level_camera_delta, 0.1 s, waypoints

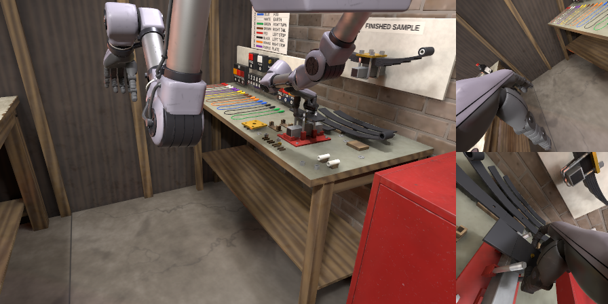R 326 396 1216, 14 96 -26, 97 -7 24, 24, tips 15 20 109, 23 73 109, 5 45 63, -12 43 56, -28 40 51. L -285 211 878, 0 100 0, 45 0 -89, 96, tips 15 12 123, 26 -105 124, 5 -106 125, -16 -106 122, -40 -102 103. Base. Camera 1353, 0 41 91, 100 1 0

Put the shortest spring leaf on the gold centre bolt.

R500506500501501499485t503522493i498480491m500500501r500500500l500499500 L500500500 B500500500
